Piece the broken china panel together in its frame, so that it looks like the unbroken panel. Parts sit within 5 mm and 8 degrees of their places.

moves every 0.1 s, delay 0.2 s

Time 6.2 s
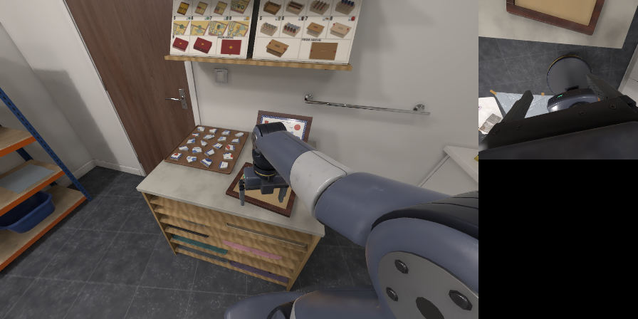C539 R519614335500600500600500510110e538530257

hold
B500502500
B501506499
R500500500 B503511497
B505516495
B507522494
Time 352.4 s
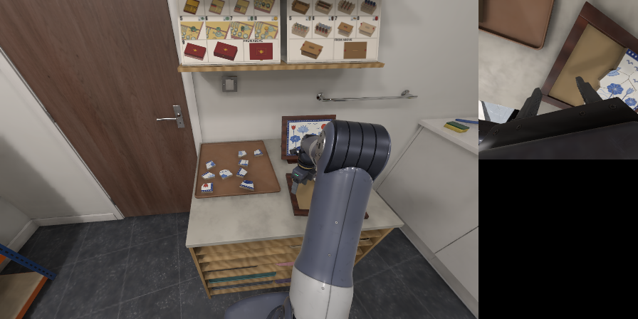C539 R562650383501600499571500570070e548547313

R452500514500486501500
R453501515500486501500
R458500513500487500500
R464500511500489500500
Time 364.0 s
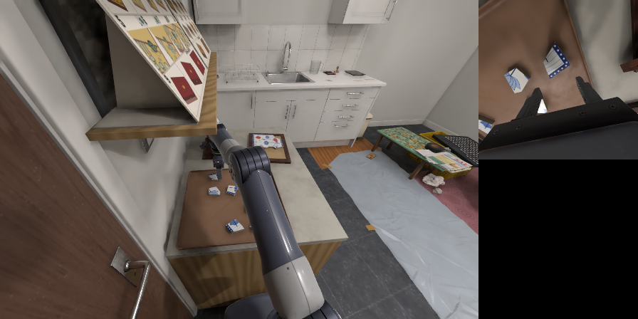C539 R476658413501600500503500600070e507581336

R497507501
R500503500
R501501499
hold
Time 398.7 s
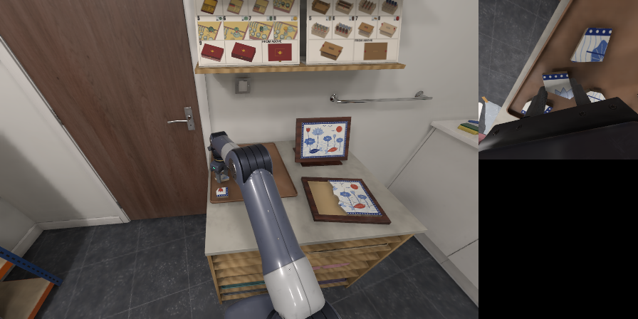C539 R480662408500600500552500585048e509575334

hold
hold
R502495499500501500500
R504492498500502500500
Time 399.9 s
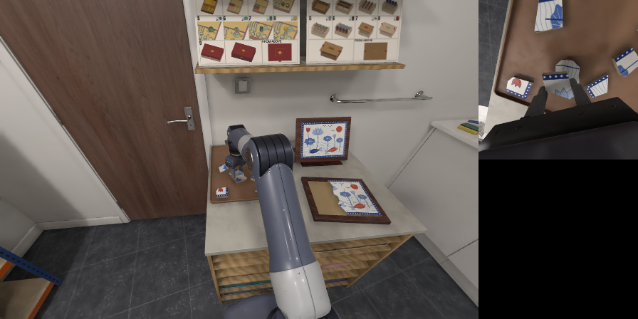C539 R504653406500600500568500573048e522563329

R553495496500512500500
R552496497500511499500
R552497497500511499500
R554498496500511500500
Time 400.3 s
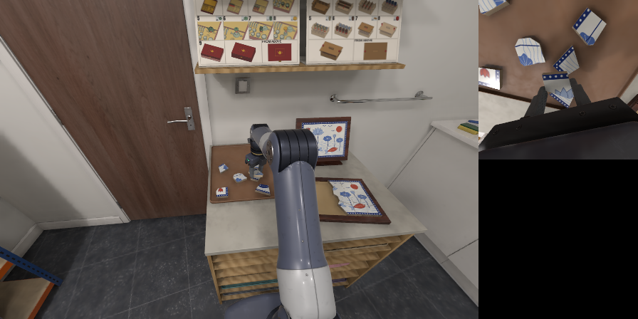C539 R527651405500600500580500560048e532559327

R554499495500511500500
R553500494500511499500
R552501495500511499500
R553501497500512500500
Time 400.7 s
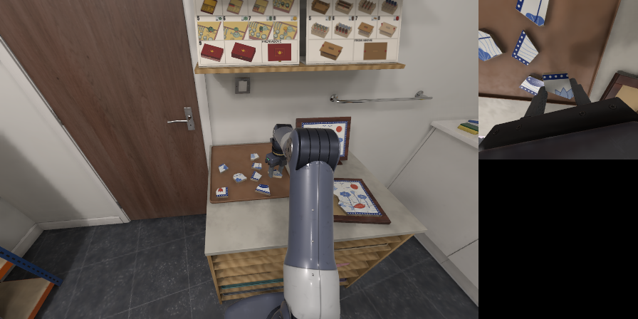C539 R551651403500600500589500546048e543558326

R553502497500512500500
R554502496500511500500
R554501494500511500500
R551501493501510499500
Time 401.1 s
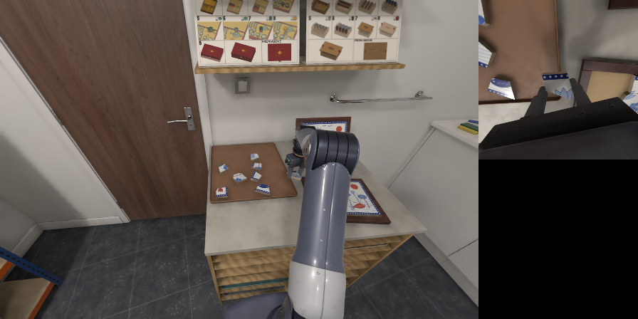C539 R574652402500600499596500529048e554561327

R546502495501507499500
R541503496500504500500
R534504498
R528504499500501499500
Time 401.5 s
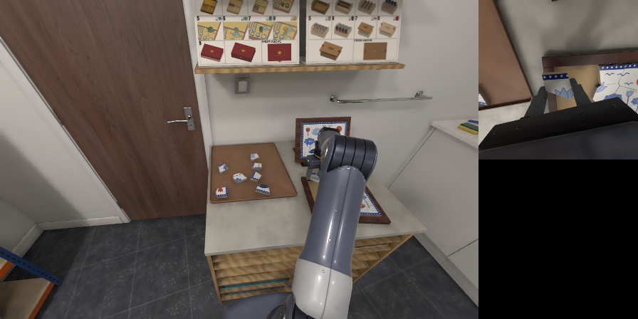C539 R595654400500600500598500518048e564565327

R522505498
R518506497
R514506498
R510506498
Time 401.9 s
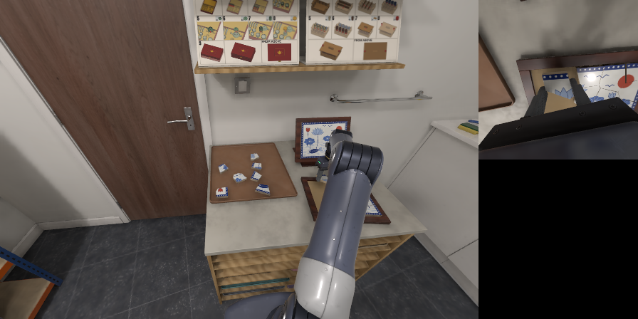C539 R606657399500600499599500517048e570570328

R505505498
R502504498
hold
R500501499
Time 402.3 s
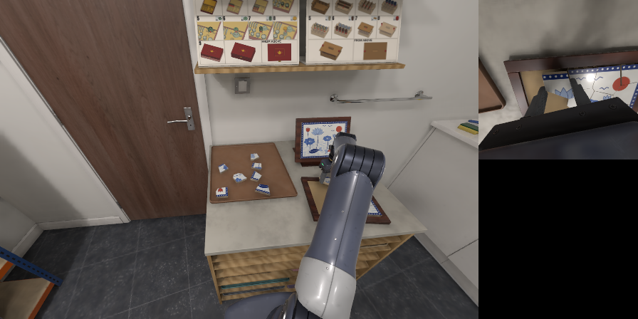C539 R609659399501600500599499517048e572572328

hold
hold
R499499499
hold
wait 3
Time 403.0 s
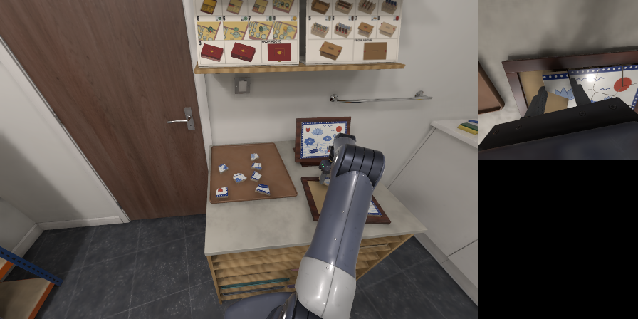C539 R608660399501600500599500517048e572572329

hold
hold
hold
hold
R499499499
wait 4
R500500499
R500502499
R500503499
R500503499
R500503499
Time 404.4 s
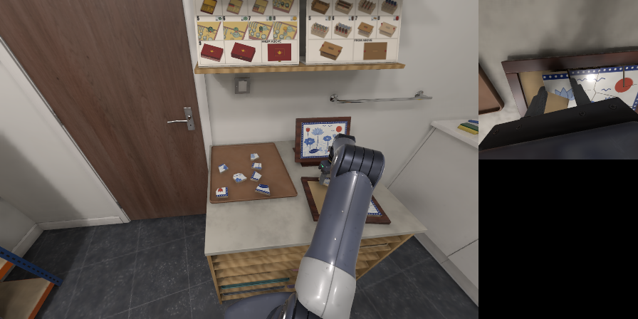C539 R608661399501600500599499517048e572572329

R501502499
hold
R500499498
hold
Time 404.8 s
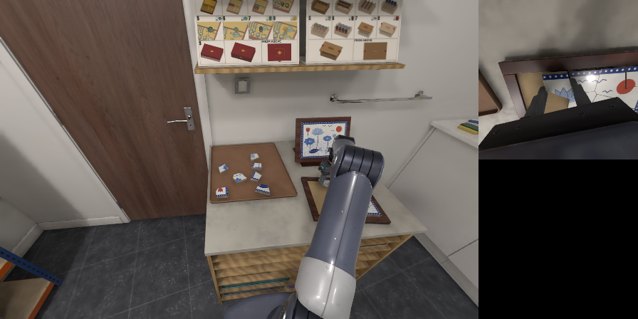C539 R609662399501600500599499517048e572573329

R500499499
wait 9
R500499500
R501499500
hold
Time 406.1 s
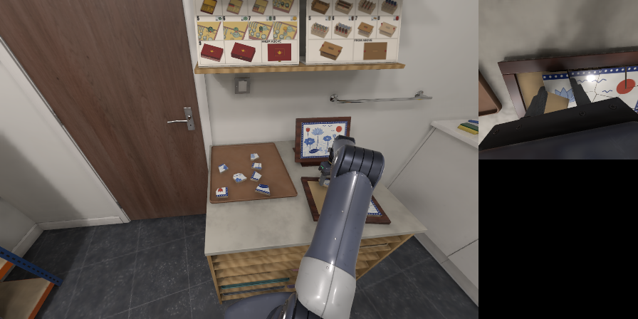C539 R609662399501600500599499517048e572573329

hold
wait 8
R500499499500499500515
R500499499500499500509
hold
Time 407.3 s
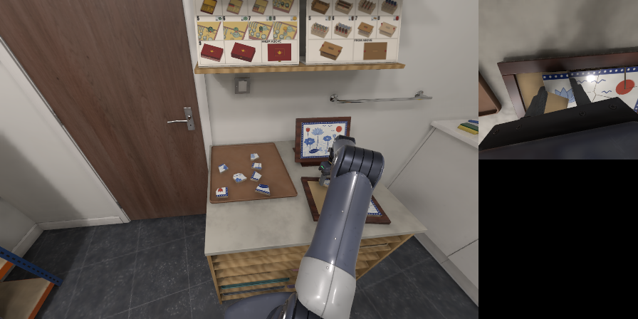C539 R609662399501600500598499517048e572573329

hold
R499498499
R499496499
R500493499
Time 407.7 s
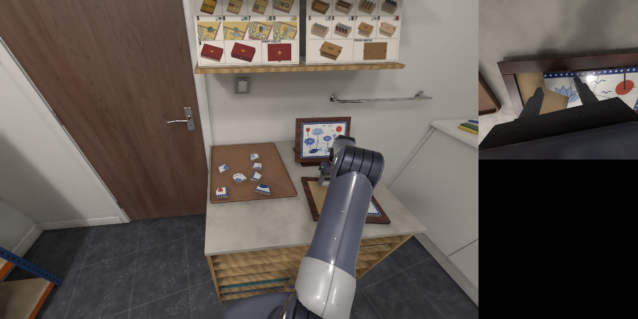C539 R609662399501600500598500518063e572573329

R500489500
R500486500
R499485500
R499488499
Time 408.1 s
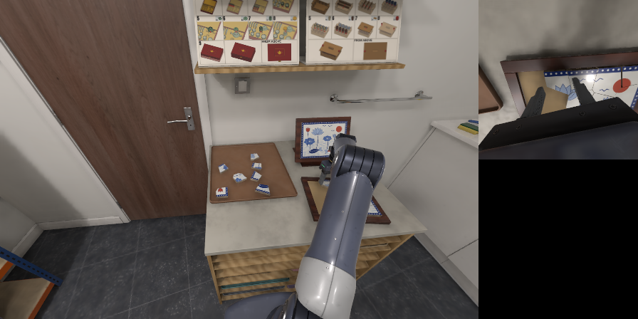C539 R609659399501600500598499518057e572572328

R499493498
R500496498
R500498499
hold
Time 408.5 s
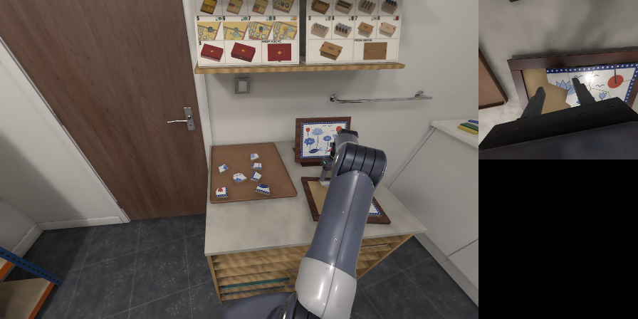C539 R609655399501600500598499518057e571570328

hold
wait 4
R499498499501500500511
R498497499
R495496498500499500500
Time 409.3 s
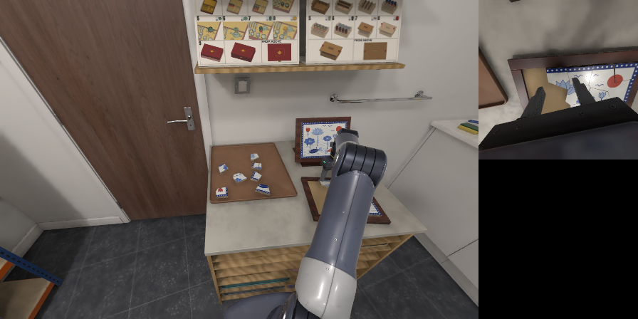C539 R609655399501600500598499518058e571570327

R491496496500498500500
R484495495500496500500
R477494494500494500500
R470495492500493500500
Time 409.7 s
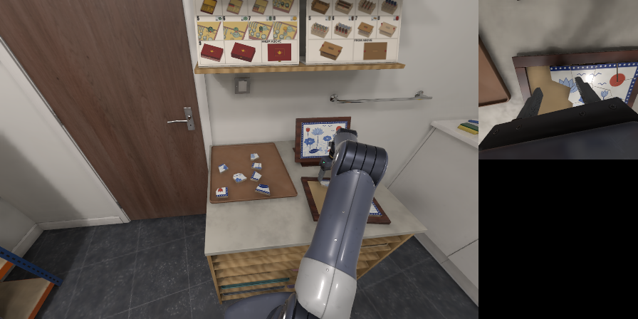C539 R605653398501600500598499521068e569567326

R464496489500492500500
R456496488500490500500
R451496487500488500500
R449496485500488501500
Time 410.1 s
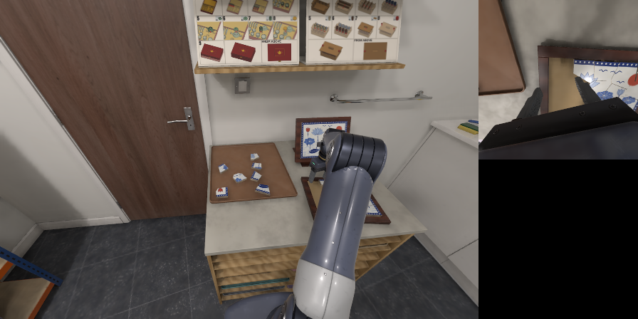C539 R589652394501600500594499534068e561558322

R450497484500488501500
R449499484500488500500
R448500485499488500500
R447500486499488501500
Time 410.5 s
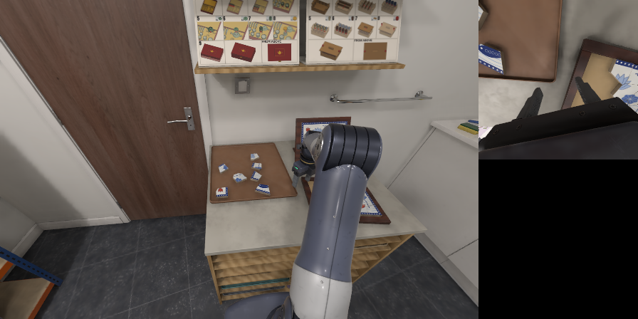C539 R567651388501600501586499551068e550550316

R447500487500488501500
R447499488500488500500
R448499487500488500500
R451500487500489501500
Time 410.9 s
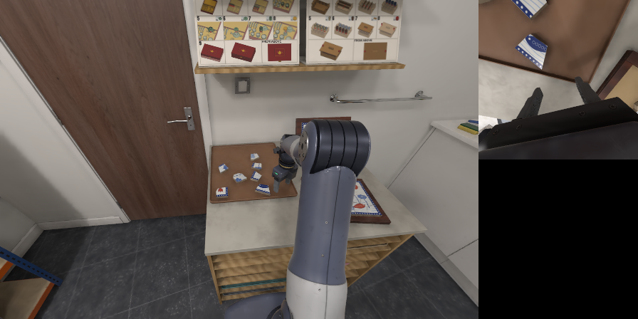C539 R543651382501600500575499566068e539546311

R455500487500489501500
R463501490500491501500
R470501493500493500500
R477500495500494500500
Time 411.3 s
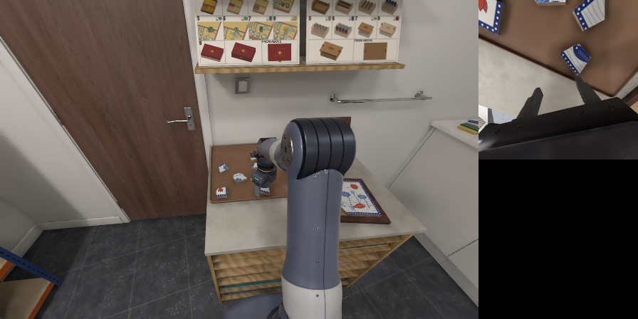C539 R524651377501600500564499577068e531544308

R482500495500495501500
R487500496500496501500
R491499497
R495498497500499500500
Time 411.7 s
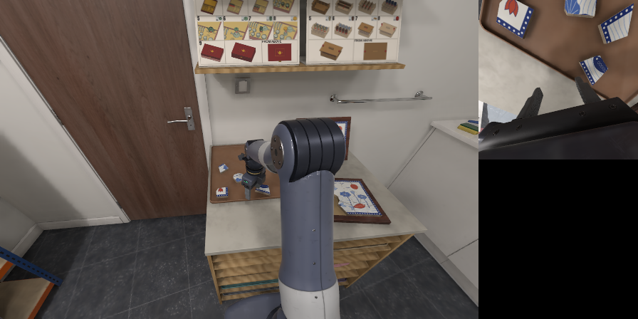C539 R515652375500600500558500582068e528544307

R498498498
hold
hold
hold
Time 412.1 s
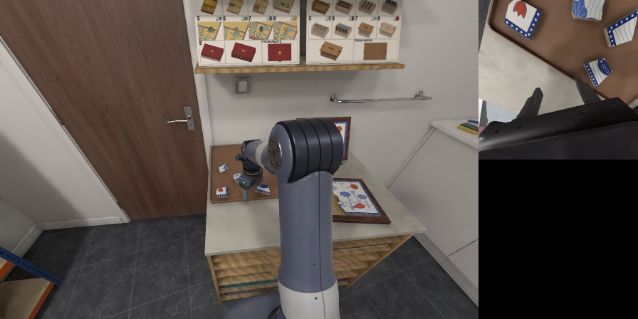C539 R513651375500600500557500582068e527543307

hold
R501500500
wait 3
R501499499 B499503500
B498512500
B496525501
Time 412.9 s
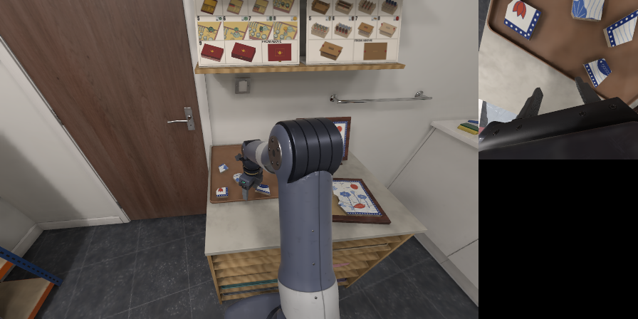C539 R513651375500600500557500582068e527543307

B494537501
B493548501
B492555501
B490559501
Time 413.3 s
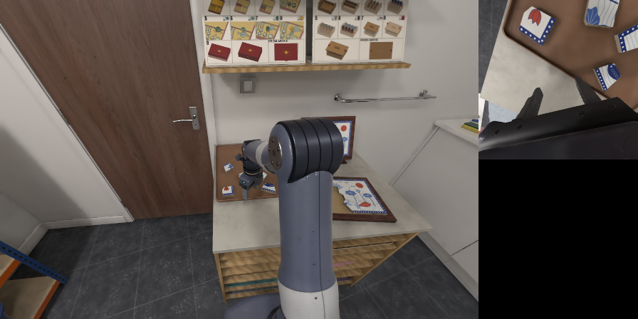C539 R513651375500600500557500582068e524543306

B490562502
B491559502
R501500500 B491554501
B492547501
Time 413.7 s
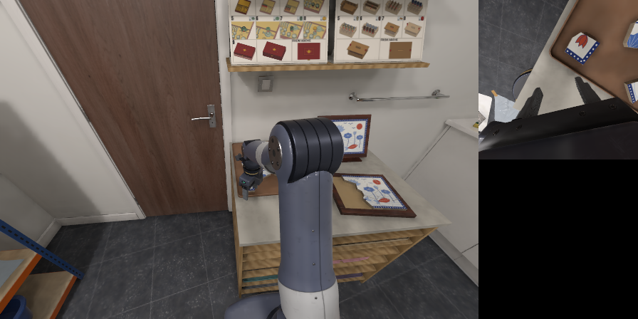C539 R514651375500600500557500582068e524543306

B494539501
B496527501
B498513500
B499505498
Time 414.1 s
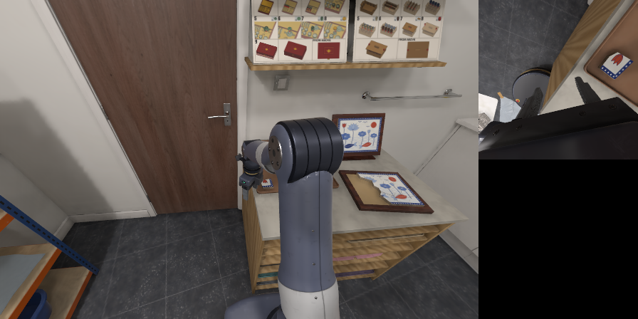C539 R514651375501600500557499582068e527543307

B500504494
B500508487
B501513480
B501518473
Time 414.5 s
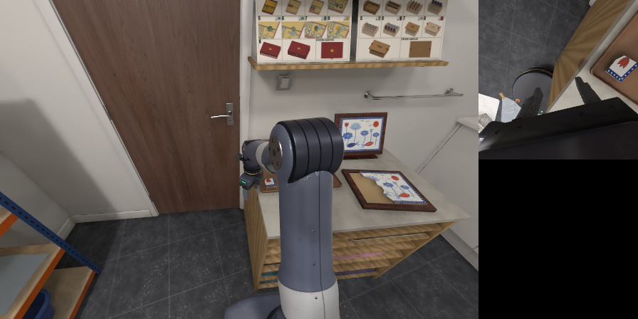C539 R514651375500600500557500582068e527543307

B501522467
B500526460
B501529455
B502533449
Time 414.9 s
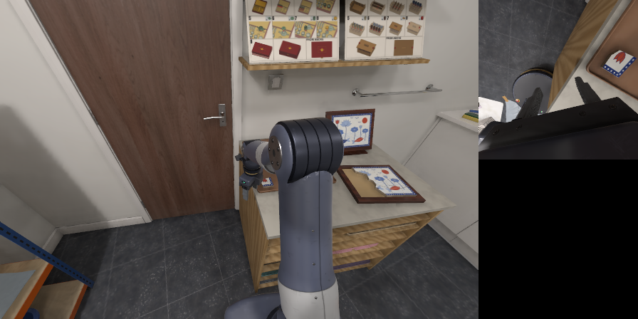C539 R514651375500600500557500582068e527543307

B502537443
B502540439
B502542434
B503545430
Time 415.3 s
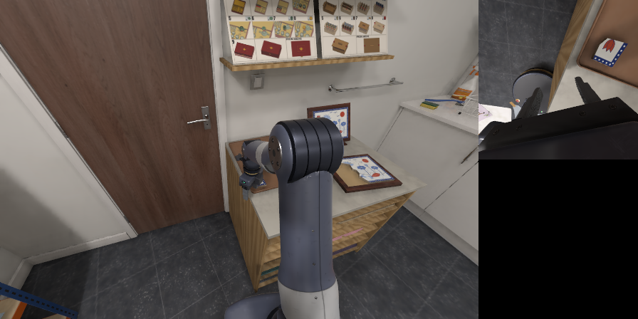C539 R514651375500600500557500582068e527543307

B503547428
B503549425
B504551422
B504552420
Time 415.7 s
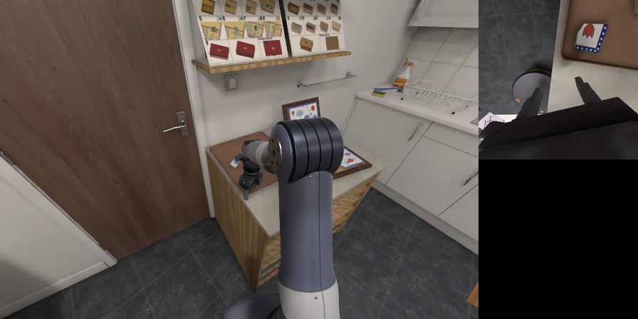C539 R514651375500600500557500582068e526543307

B504552419
B504553417
B504555415
B504555416
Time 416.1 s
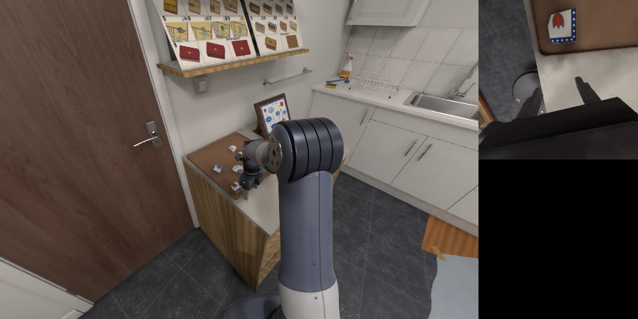C539 R514651375500600500557500582068e526543307

B504553418
B504551420
B504551421
B504550424
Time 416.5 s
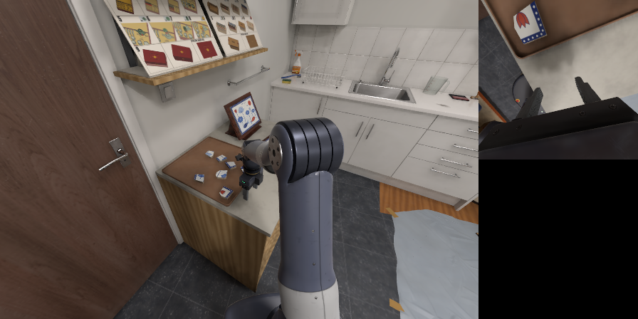C539 R514651375500600500557500582068e527543307

B503548426
B503546430
B503543435
B502541437
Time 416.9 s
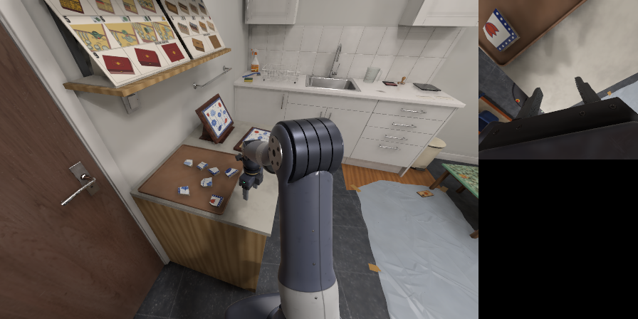C539 R514651375501600500557500582068e527543307

B502536443
B502534447
B501531452
B501527459
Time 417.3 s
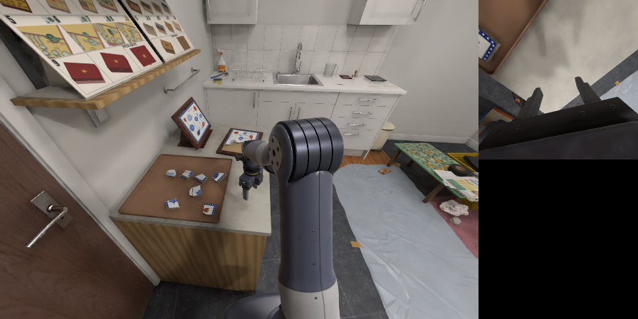C539 R514651375500600500557500582068e527543307

B501522465
B501518472
B500515477
B500510484
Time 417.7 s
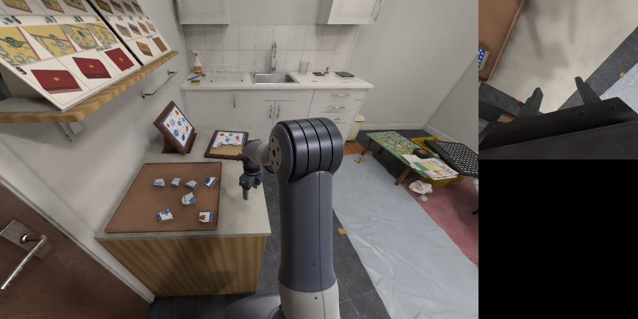C539 R514651375500600500557500582068e527543307

B500506491
B500504497
B501512500
B502525501
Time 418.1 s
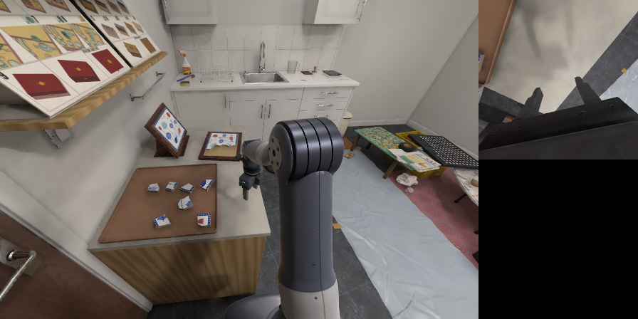C539 R514651375500600500557500582068e527543307

B504539500
B505550500
B505556500
B505556500
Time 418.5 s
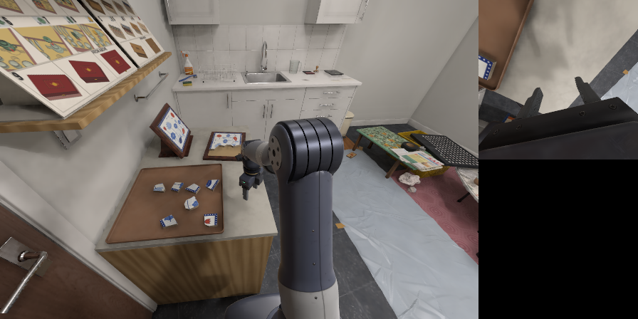C539 R513651375500600500557500582068e523544307

B505552500
B504545500
B503534500
B502521500
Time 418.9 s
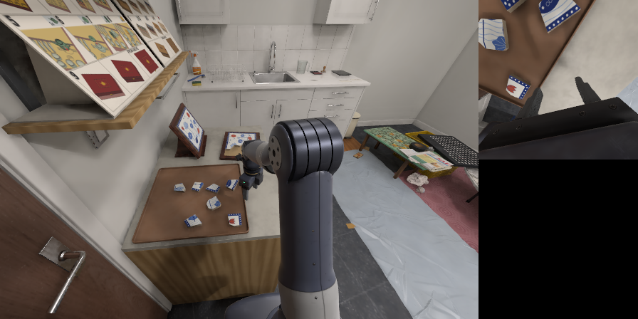C539 R514651375501600500557499582068e526543307

hold
hold
hold
hold
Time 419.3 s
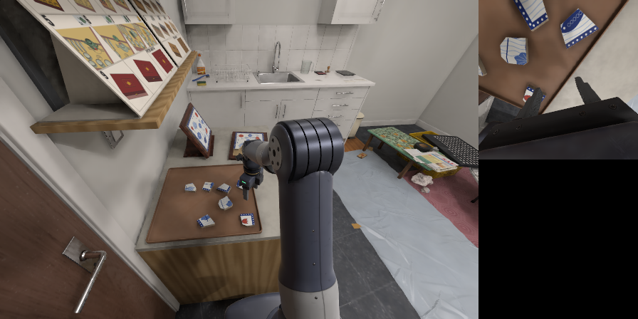C539 R514651375501600500557499582068e528543307

R495500501500499500500
R489500503500497500500
R478499506500495500500
R468498509500493500500
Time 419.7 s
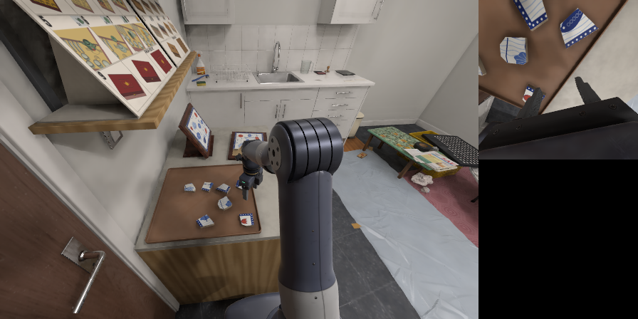C539 R512652375501600500556500583068e526544308

R460499511500491500500
R455499513500489500500
R453501513500489500500
R454502511500489501500
